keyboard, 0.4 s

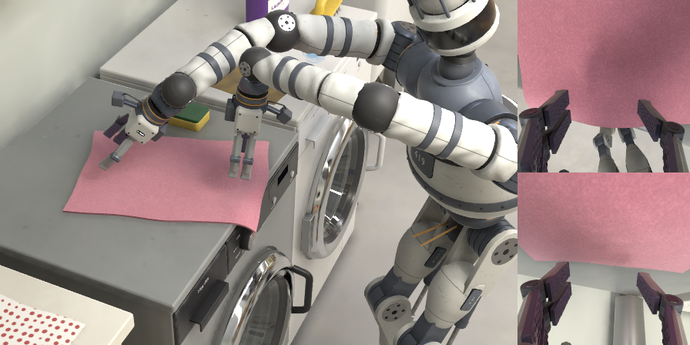R -304 1099 1465, -67 73 13, -9 9 -99, 80. L -25 1096 1430, -13 99 -1, 8 2 100, 81. Camera 1161, 1 62 78, 100 -1 0

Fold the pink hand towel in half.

R> a6 f1 s1 L> a3 f4 w3
